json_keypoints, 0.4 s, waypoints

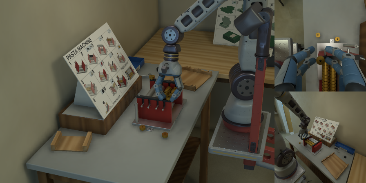R 597 143 143, 1 28 -96, 100 0 1, 27, tips 18 -21 147, 18 21 146, -18 21 146, -18 -21 147. Base. Camera 144 1614 976, 33 -82 -46, -94 -35 -5
{"arm": {"points": [596.3, 109.4, 257.9, 574.0, 142.9, 142.5, 620.7, 142.7, 142.8], "thumb": [18.4, -21.4, 146.6], "index": [18.4, 21.3, 146.4], "middle": [-18.4, 21.3, 146.4], "ring": [-18.4, -20.8, 146.5]}, "base": [0.0, 0.0, 0.000]}

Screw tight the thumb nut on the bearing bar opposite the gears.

{"arm": {"points": [596.7, 144.3, 258.3, 575.3, 147.9, 138.1, 621.9, 147.6, 138.8], "thumb": [18.4, -21.0, 146.4], "index": [18.4, 20.9, 146.2], "middle": [-18.4, 20.9, 146.5], "ring": [-18.4, -20.5, 146.4]}, "base": [-0.1, 0.0, 0.000]}
